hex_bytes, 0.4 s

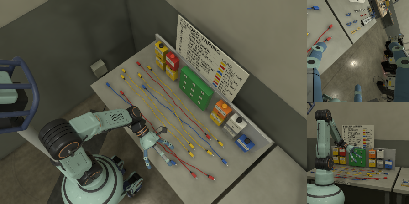R -7 1076 180, 56 50 -66, -50 -43 -75, 142, tips 0 -82 147, 71 41 147, -71 41 147. Base. Camera 1343, -5 92 40, 100 5 0

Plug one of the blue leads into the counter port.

8277528BA80080080020380089C8007777AF8018887AF801800800800
